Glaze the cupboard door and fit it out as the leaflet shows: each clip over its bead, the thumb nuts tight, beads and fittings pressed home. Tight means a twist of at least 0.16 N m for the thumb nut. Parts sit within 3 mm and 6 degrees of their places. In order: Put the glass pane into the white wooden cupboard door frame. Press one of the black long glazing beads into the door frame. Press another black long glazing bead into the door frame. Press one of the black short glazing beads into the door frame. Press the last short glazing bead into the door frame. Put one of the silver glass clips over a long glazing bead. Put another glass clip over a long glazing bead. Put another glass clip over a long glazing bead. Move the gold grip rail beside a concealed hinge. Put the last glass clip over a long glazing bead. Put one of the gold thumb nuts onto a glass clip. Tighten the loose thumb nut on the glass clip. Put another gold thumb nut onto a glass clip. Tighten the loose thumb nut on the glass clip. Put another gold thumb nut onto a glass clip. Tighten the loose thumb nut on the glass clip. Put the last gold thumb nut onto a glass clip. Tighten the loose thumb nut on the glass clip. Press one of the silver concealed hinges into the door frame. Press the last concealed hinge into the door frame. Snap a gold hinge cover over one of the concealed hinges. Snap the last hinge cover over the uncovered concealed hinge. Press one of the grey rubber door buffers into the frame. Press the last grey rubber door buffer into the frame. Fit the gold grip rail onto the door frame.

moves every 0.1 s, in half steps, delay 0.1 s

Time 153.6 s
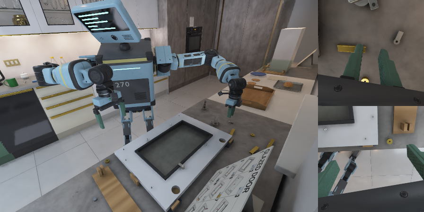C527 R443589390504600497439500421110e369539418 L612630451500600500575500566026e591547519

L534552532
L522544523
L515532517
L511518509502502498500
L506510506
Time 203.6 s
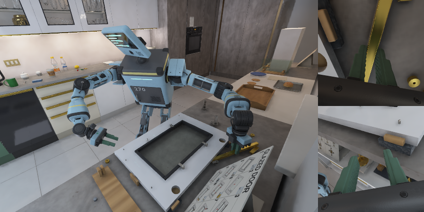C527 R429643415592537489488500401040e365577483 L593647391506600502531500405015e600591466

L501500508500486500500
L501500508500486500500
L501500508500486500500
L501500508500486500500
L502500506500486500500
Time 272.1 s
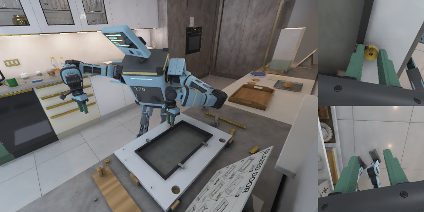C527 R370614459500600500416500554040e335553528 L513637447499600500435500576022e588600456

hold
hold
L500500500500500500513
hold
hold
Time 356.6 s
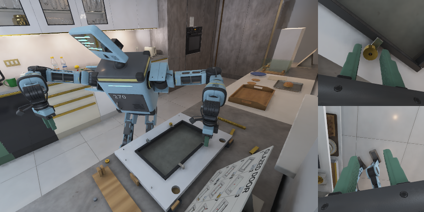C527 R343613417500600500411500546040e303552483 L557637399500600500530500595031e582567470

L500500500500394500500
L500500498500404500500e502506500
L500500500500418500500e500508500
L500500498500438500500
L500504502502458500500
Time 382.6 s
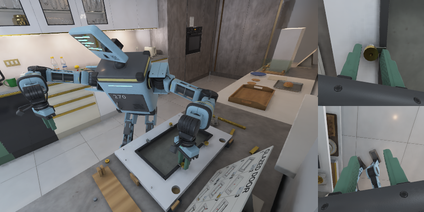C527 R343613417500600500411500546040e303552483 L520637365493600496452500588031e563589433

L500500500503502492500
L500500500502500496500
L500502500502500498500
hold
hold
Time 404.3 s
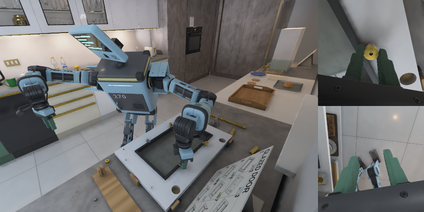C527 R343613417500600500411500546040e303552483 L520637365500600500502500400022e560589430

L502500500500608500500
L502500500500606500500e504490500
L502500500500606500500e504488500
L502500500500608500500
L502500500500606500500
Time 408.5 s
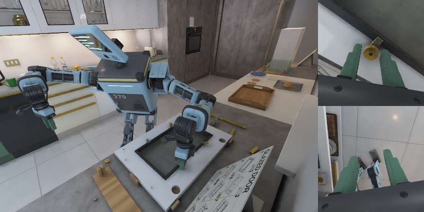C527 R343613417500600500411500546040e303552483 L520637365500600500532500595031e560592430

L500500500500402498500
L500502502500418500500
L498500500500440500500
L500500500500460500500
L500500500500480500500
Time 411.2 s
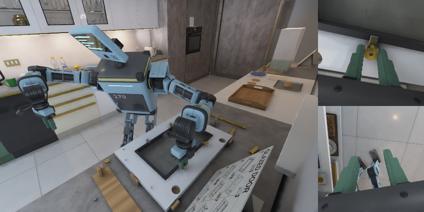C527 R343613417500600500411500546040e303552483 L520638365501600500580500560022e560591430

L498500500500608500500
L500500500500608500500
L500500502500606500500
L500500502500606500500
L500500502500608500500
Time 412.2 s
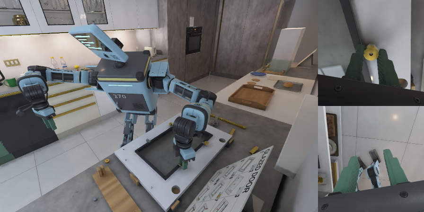C527 R343613417500600500411500546040e303552483 L520638365500600500521500402022e560589430

L502500500500606500500
L502500500500606500500
L502498500500608500500
L502498500500608500500
L502498500500606500500
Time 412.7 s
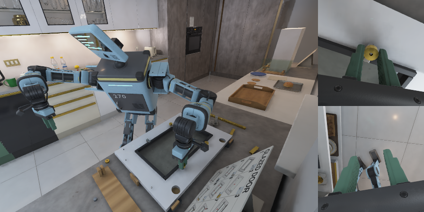C527 R343613417500600500411500546040e303552483 L520638365500600500430500429022e561588430

L502498498500606500500
L502498498500596500500
L500498498500582500500
L500498498500560500500
L500498498500540500500
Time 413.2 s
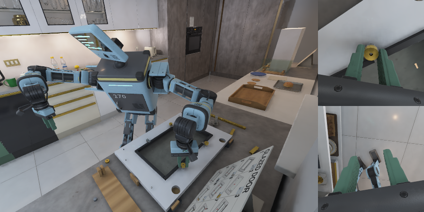C527 R343613417500600500411500546040e303552483 L520638365500600501400500507022e561588430

L500498498498520500500
L500498498498506500509
hold
L500498500
hold
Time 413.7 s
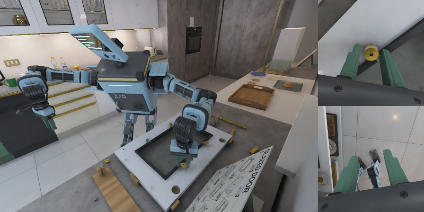C527 R343613417500600500411500546040e303552483 L520637365500600500402500520031e561587430

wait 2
L500502500500478500500e500494498
L500502500500452500500
L500500500500426500500
L500498500500406500500
L500500500500396500500
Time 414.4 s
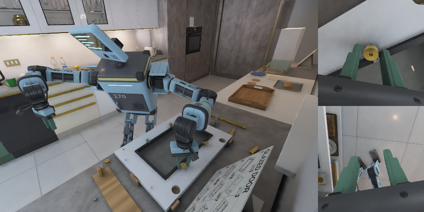C527 R343613417500600500411500546040e303552483 L520637365500600500401500488031e561587430

L500502500502394500500
L498500500500394500500
L498498500500394500500
L500500502500392500500
L500502500500392500500e502498500
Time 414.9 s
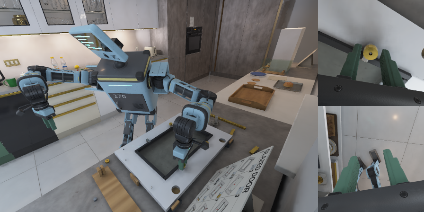C527 R343613417500600500411500546040e303552483 L520637365500600500455500411031e560588430

L500502500500394500500
L502498500500394500500
L502498500500394500500
L500500500500394500500
L500502500500394500500
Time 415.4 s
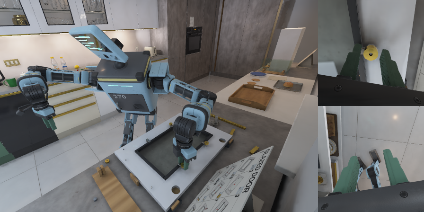C527 R343613417500600500411500546040e303552483 L520637365500600500551500414031e561589430

L500502500500394500500
L500500500500392500500
L500500500500392500500
L500500500500392500500
L500500500500394500500
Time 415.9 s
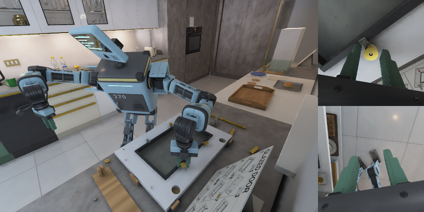C527 R343613417500600500411500546040e303552483 L520638365500600500600500496031e560591430

L500500500500394500500e500498500
L500500500500394500500
L500500500500392500500
L500502502502392500500
L500500500500394500500
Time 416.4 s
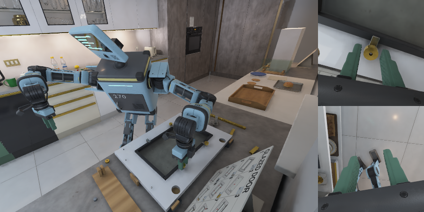C527 R343613417500600500411500546040e303552483 L520638365500600500558500582031e560591430

L500500500500396500500
L500498500500404500500
L500500500502418500500
L500500500500438500500
L500500500500460500500
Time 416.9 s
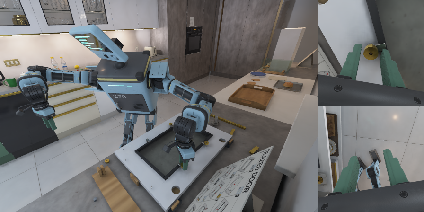C527 R343613417500600500411500546040e303552483 L520637365500600500471500596031e560593430

L500500500500480500500
hold
hold
L500500500500500500497
hold
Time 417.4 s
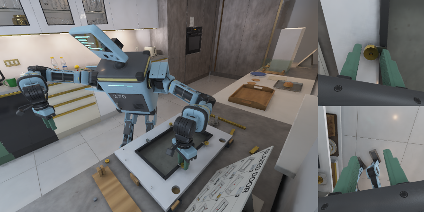C527 R343613417500600500411500546040e303552483 L520638365500600500454500589031e559594430

L500500500500500500497
hold
L500500500500502500497
hold
L500500500500500500497
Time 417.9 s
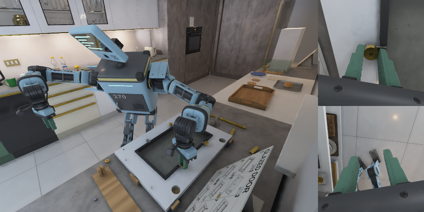C527 R343613417500600500411500546040e303552483 L520638365500600500454500589023e559594430

hold
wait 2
L500500500500522500500
L500500500500548500500
L500500500500574500500
L500500500500594500500
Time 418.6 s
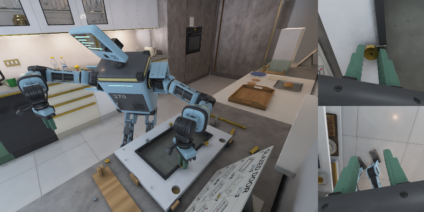C527 R343613417500600500411500546040e303552483 L520638365500600500470500595022e559593430

L500500500500606500500e502488500
L500500500500608500500e504488500
L500500500500608500500e502492500
L500500500500606500500e502496500
L500500502500608500500e502494500
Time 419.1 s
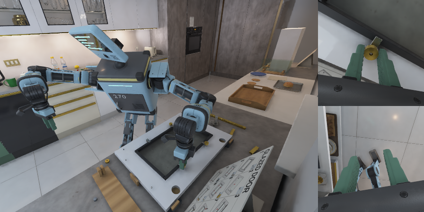C527 R343613417500600500411500546040e303552483 L520638365500600500559500581022e560591430

L500500502500608500500e502494500
L500500502500608500500
L500500502500608500500
L500500502500606500500
L500500502500608500500
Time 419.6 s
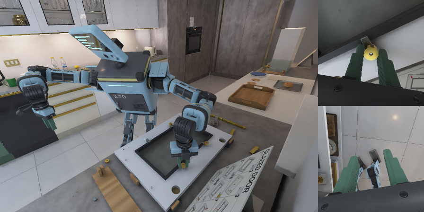C527 R343613417500600500411500546040e303552483 L520638365500600500600500494022e560590430

L500500502500608500500
L500500502500606500500
L500500502500606500500
L500500502502606500500
L500500500502606500500
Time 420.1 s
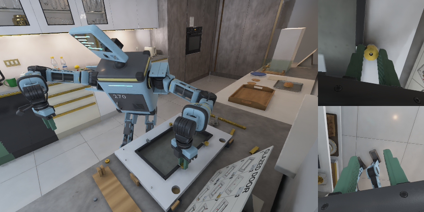C527 R343613417500600500411500546040e303552483 L520638365500600499549500413022e561589430

L500500500500608500500
L500500500500606500500
L500500500500606500497e502490500
L500500500500606500500
L500500500500604500500
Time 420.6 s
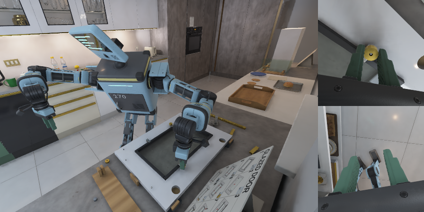C527 R343613417500600500411500546040e303552483 L520638365500600500455500411022e561588430

L500500500500486500507
hold
hold
hold
hold
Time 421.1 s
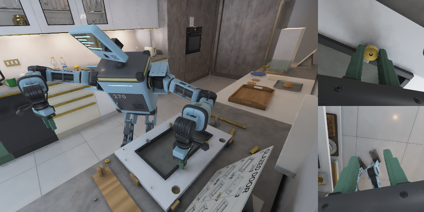C527 R343613417500600500411500546040e303552483 L520638365500600500443500418022e561588430

L500500500500500500492
L500500500500502500500
L500500500500508500500
L500500500500516500500
L500500500500520500500
L500500500500518500500
L500500500500514500500
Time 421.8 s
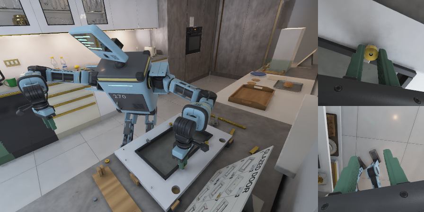C527 R343613417500600500411500546040e303552483 L520638365500600500436500423021e561588430

L500500500500510500500
L500500500500510500500
L500500500500508500500
L500500500500500500500
hold
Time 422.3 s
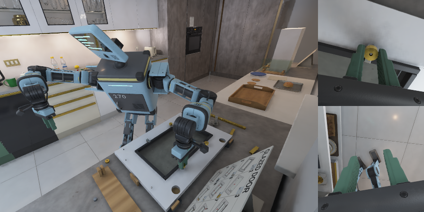C527 R343613417500600500411500546040e303552483 L520638365500600500430500429021e561588430

hold
hold
hold
L500500500500500500515
hold
hold
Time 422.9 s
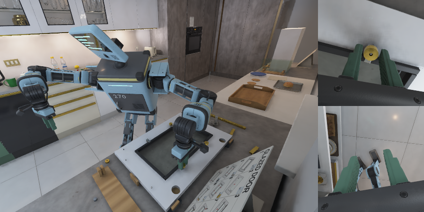C527 R343613417500600500411500546040e303552483 L520638365500600500431500428035e561588430

hold
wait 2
L498476500500498500500
L492454501500494500500
L474454502500482500500
L458470507500470500500
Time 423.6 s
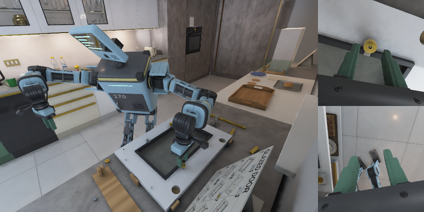C527 R343613417500600500411500546040e303552483 L519632365500600500433500426036e561587429

L450486508500466500500
L448496508500466500500
L450498508500464500500
L450498508500464500500
L450498508500464500500
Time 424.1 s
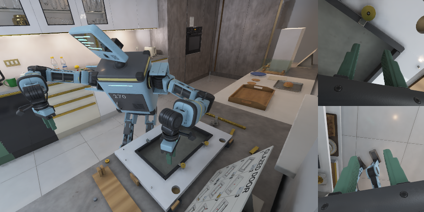C527 R343613417500600500411500546040e303552483 L505629367500600500460500408036e556587425

L448500506500466500500
L450498506500466500500
L450496508500464500500
L448496508500464500500
L449498510500466500500
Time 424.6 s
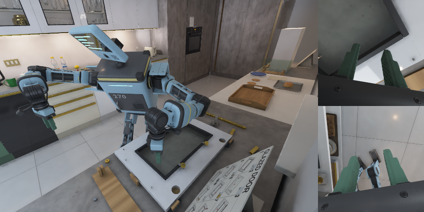C527 R343613417500600500411500546040e303552483 L492628369500600500492500400036e549589419

L451500510500466500500
L450500508500464502500e475492482
L448500508500464502500e475484482
L450500508500466500500e471490482
L450500508500466500500e467498482
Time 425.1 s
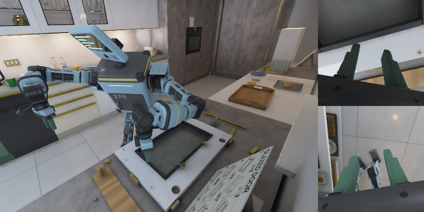C527 R343613417500600500411500546040e303552483 L478628371500600500525500403036e541589414

L450500508500464500500e467494482
L450500508500464500500e469488482
L452498507500466500500e467490484
L450498508500466500500
L450500506500464500500
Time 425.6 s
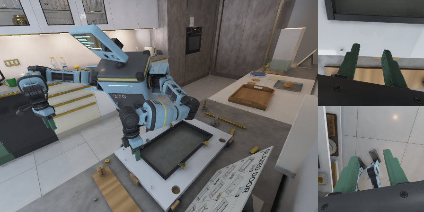C527 R343613417500600500411500546040e303552483 L465627373500600500555500416036e532587410

L450502508500464500500
L450500508500466500500
L449500510500466502500e463492487
L449504512500464500500e465484486
L447508514500464500500e461492491
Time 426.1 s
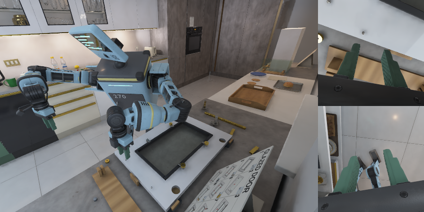C527 R343613417500600500411500546040e303552483 L451628375500600500579500439036e521587406

L445516516500466500500e459506493
L445526520500466500500e458516495
L444534524500464500500e456522497
L442534526498464502500
L442540528500466500500
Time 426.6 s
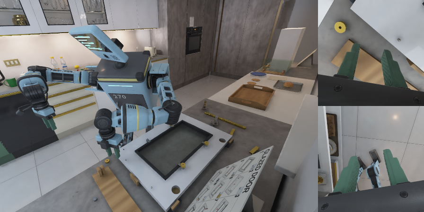C527 R343613417500600500411500546040e303552483 L436634380500600500595500469036e510589404

L450536526500470500500
L456530523500474500500
L467524518500480500500
L477516514498486500500
L486510507498492500500
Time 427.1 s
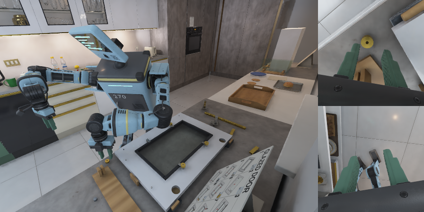C527 R343613417500600500411500546040e303552483 L424642386500600500600500493036e499594405

L492506505500496500500
L496504500
hold
L500500500
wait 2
L500510500
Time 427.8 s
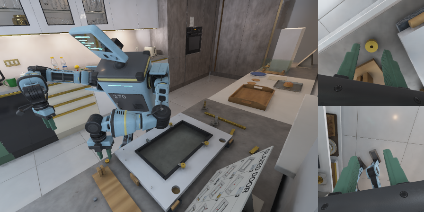C527 R343613417500600500411500546040e303552483 L422644387500600500600500495036e497595405

L500520500
L500528500
L500528500
L500522500
L500512500
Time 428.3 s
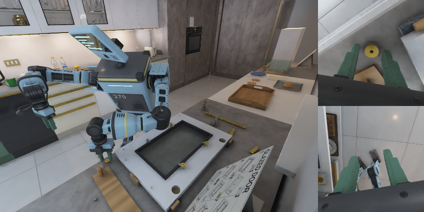C527 R343613417500600500411500546040e303552483 L422649387500600500600500495036e497598406

L500506500
hold
hold
hold
L500498500500500500494
hold
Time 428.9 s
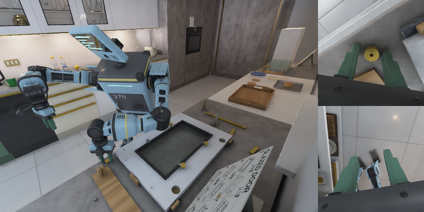C527 R343613417500600500411500546040e303552483 L423651387500600500600500495036e497599406

hold
L500500500500500500494
hold
L500500500500500500494
hold
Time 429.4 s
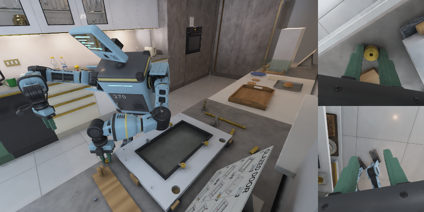C527 R343613417500600500411500546040e303552483 L423650387500600500600500495024e497598406

hold
hold
L500500500500500500494
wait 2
L500476500500496500500
L502448500500492500500
L506422502500486500500
L514410505500478500500
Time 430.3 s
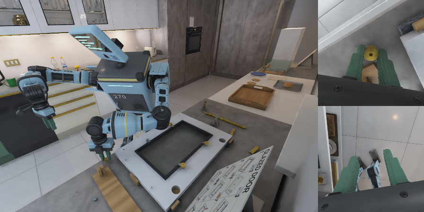C527 R343613417500600500411500546040e303552483 L423645387500600500600500498022e497596405

L529422512500472500500e531450490
L543444519502468500500e548456493
L556470526502466500500e558472498
L562486530502466500500e568476503
L565496534502466500500e569484507
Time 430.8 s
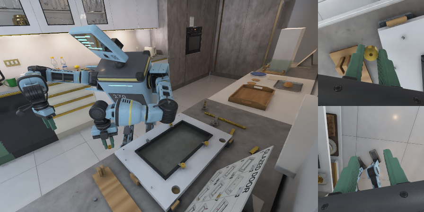C527 R343613417500600500411500546040e303552483 L432628391500600500597500524022e507586403

L562498532500464500500
L562502532500464500500
L564500532502466500500
L564498532502466498500
L562498530502466498500
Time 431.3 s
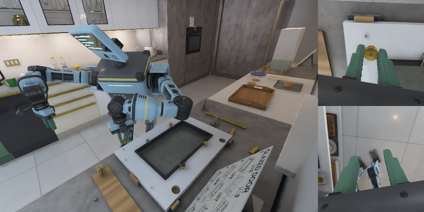C527 R343613417500600500411500546040e303552483 L449627400499600500584501554022e525585407

L558498530500466500500
L560500530500466500500
L562500530500466500500
L560498528502466500500
L552500526502470500500
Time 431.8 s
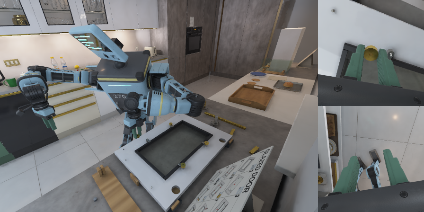C527 R343613417500600500411500546040e303552483 L466627408500600499562501578022e542585414

L544502521502474500500
L529504514500480498500
L517504507500486498500
L506502502500492500500
L500500500500496500500
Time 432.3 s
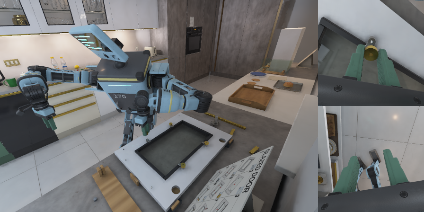C527 R343613417500600500411500546040e303552483 L476627413500600500543500590022e551584421

hold
L500500500
hold
hold
L500504500
L500508502e502496502
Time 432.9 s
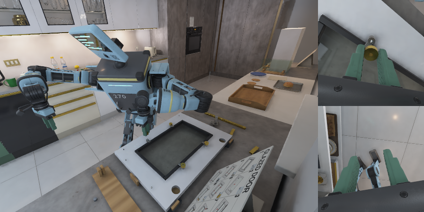C527 R343613417500600500411500546040e303552483 L476627413500600500542500591022e551585421

L500510502
L500512502
L498514502
L498510500
L500510500
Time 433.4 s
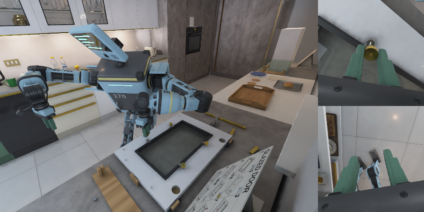C527 R343613417500600500411500546040e303551483 L476630413500600500542500591022e552585421

L500512500
L500512500
L500512500
L502512500
L502510500
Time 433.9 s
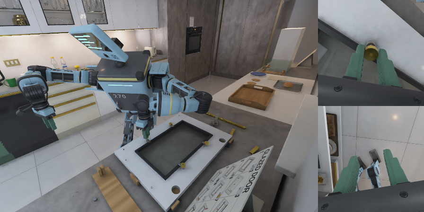C527 R343613417500600500411500546040e303551483 L475633413500600500542500591022e552586421

L500510500
L498508500
L498508500
L500506500
L500506500
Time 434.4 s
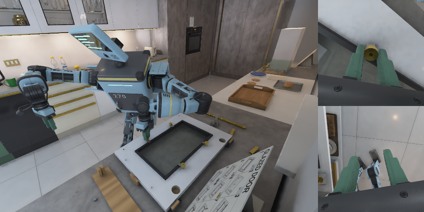C527 R343613417500600500411500546040e303551483 L476636413500600500542500591022e552588422

L500504500
hold
hold
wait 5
L498500500500508500500
L500500500500528500500
